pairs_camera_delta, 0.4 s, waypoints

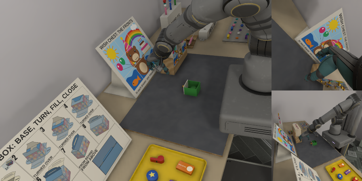R 97 -86 986, 41 54 73, -72 -30 62, 67, tips 13 -1 104, 18 79 106, 3 79 105. Base. Camera 677, -19 -77 -61

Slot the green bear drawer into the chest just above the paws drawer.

position x=+9 y=+4 z=+0 rotation rx=+6.0 ry=+17.0 rz=+10.4 grip=-1 thumb thumb_x=+0 thumb_y=+0 thumb_z=+0 index index_x=+0 index_y=+0 index_z=+0 middle middle_x=+0 middle_y=+0 middle_z=+0 | base forward=+0 left=+0 turn_left=+0.0
